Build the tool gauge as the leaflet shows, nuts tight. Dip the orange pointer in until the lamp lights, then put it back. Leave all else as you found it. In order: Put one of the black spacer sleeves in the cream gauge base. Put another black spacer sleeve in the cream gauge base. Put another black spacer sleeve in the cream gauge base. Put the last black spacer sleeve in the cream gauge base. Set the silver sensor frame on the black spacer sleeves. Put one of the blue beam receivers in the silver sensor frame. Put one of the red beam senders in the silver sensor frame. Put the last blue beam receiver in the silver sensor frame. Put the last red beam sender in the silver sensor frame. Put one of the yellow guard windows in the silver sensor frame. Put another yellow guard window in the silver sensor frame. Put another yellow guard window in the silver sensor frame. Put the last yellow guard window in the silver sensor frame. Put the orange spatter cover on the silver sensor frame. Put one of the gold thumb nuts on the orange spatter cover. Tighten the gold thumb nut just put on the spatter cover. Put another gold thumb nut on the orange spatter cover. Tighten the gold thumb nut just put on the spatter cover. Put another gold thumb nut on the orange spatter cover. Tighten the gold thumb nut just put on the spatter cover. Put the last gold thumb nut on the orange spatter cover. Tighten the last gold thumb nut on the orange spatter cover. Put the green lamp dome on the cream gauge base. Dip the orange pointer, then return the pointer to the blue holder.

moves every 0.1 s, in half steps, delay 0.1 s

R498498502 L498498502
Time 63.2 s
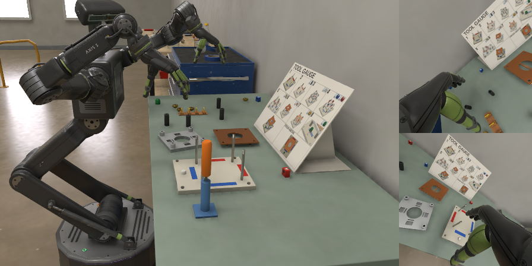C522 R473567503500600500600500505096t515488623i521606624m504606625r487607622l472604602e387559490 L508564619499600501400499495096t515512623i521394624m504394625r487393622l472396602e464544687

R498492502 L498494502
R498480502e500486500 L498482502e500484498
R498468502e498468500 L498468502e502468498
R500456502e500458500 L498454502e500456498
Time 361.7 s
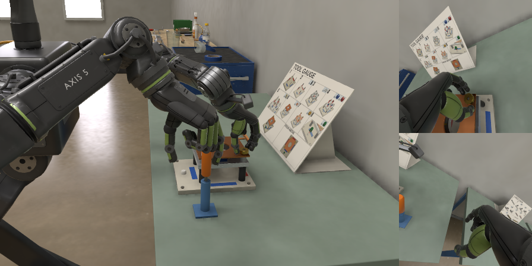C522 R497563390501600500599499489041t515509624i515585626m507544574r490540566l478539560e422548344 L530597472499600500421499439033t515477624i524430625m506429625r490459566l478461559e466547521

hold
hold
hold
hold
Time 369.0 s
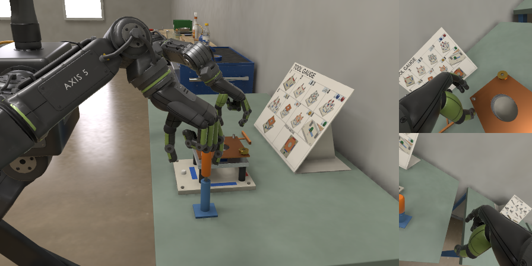C522 R497563390501600500599499489041t515509624i515585626m507544574r490540566l478539560e422548344 L522588502501600501400501493046t515484624i524423625m506422625r490460566l478461560e456543567

L475508608500486500500e448500571
L473508609500486500500e445506567
L471510609500488502500e439510566
L473508607500488500500e441508556
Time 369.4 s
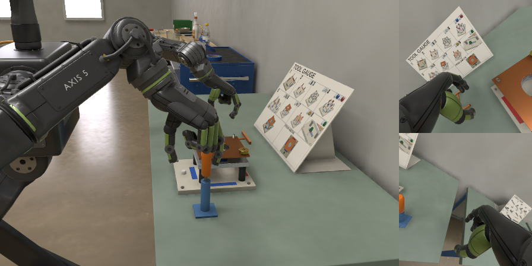C522 R497563389501600500599499489041t515509624i515585626m507544574r490540566l478539560e422548344 L518591526500600501402500483046t515484624i524423625m506422625r490460566l478461560e445544583

L472510605500486500500e438512552
L472508603500488500500e437506546
L472510603500488500500
L470512605500486500500
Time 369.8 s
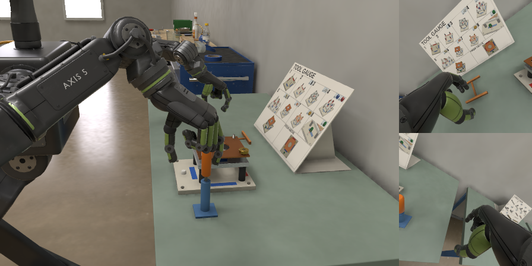C522 R497563389501600500599499489041t515509624i515585626m507544574r490540566l478539560e422548344 L512593549500600501404500474046t515484624i524423625m506422625r490460566l478461560e431546595

L472512605500486500500
L473512607500486502500
L473510607500488500500
L469512607500488500500
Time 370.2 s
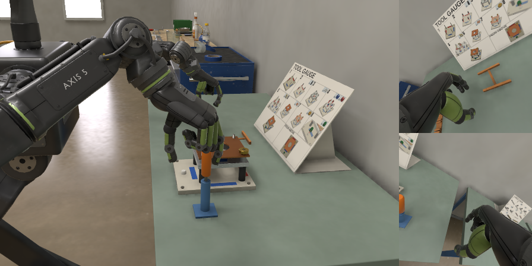C522 R497563390501600500599499489041t515509624i515585626m507544574r490540566l478539560e422548344 L507596572500600501407500464046t515484624i524423625m506422625r490460566l478461560e417548603

L471512607500486500500e446502514
L474510602500486500500e455500512
L474510604500488500500e459502508
L475510606500488500500e463502507
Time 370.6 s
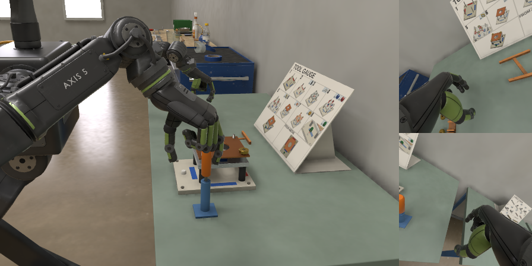C522 R497563390501600500599499489041t515509624i515585626m507544574r490540566l478539560e422548344 L502599593499600500410500456046t515484624i524423625m506422625r490460566l478461560e405549606

L475512606502486500500e470502505
L474514604502486500500
L474516602500488500500
L473516598500488498500
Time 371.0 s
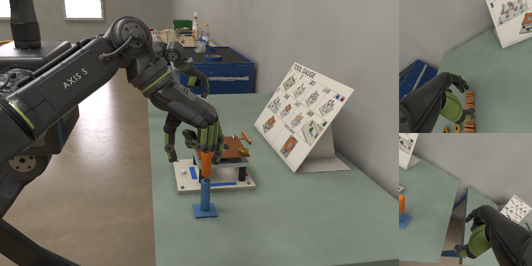C522 R497563390501600500599499489041t515509624i515585626m507544574r490540566l478539560e422548344 L497602616499600500415500447046t515484624i524423625m506422625r490460566l478461560e399550608

L475516586502488498500
L480520571502490500500
L490524545
L497526519500496500500
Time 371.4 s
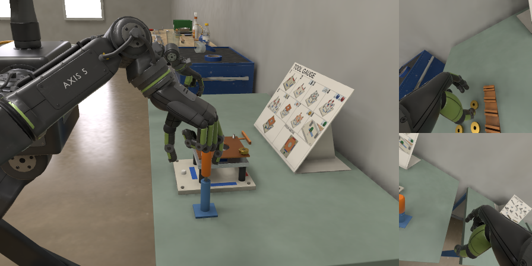C522 R496563390501600500599499489041t515509624i515585626m507544574r490540566l478539560e422548344 L491607638500600500421500439046t515484624i524423625m506422625r490460566l478461560e397551608

L499518504
hold
hold
hold
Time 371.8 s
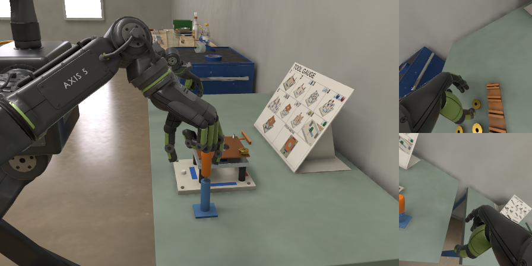C522 R497563390501600500599499489041t515509624i515585626m507544574r490540566l478539560e422548344 L491611641499600500422499438046t515484624i524423625m506422625r490460566l478461560e398552608

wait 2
L499498496
hold
L500496498
hold
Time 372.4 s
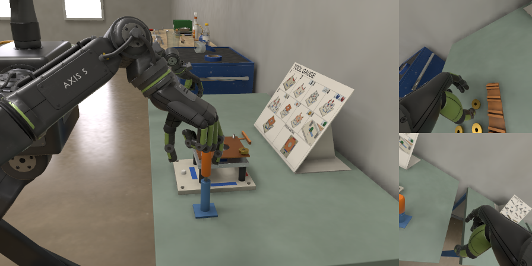C522 R497563390501600500599499489041t515509624i515585626m507544574r490540566l478539560e422548344 L491611640500600500422500438046t515484624i524423625m506422625r490460566l478461560e398552608

hold
hold
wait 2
L493514495
L491530494
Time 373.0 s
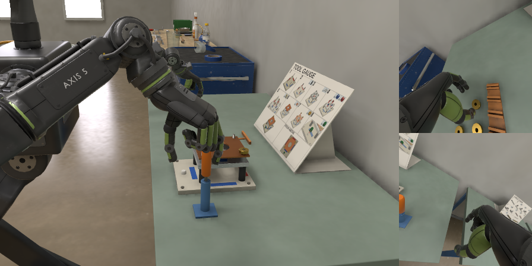C522 R497563390501600500599499489041t515509624i515585626m507544574r490540566l478539560e422548344 L491611640500600500422500438046t515484624i524423625m506422625r490460566l478461560e398552608

L491538494
L493538495502500500500
L496534499
L498524500
